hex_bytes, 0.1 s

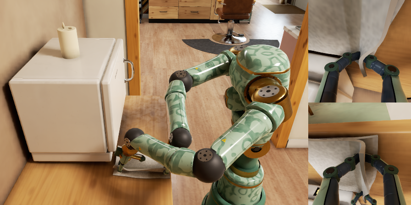R 40 698 698, -25 95 20, -6 20 -98, 0, tips 0 -3 95, 0 6 95. L -120 699 709, -37 91 21, -8 19 -98, 0, tips 0 5 94, 0 -2 94. Camera 1603, 0 52 85, 100 0 0

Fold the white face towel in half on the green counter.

800800800800800800FFF80072684D8008E6867800800800800800800FFF8008C084080071A873
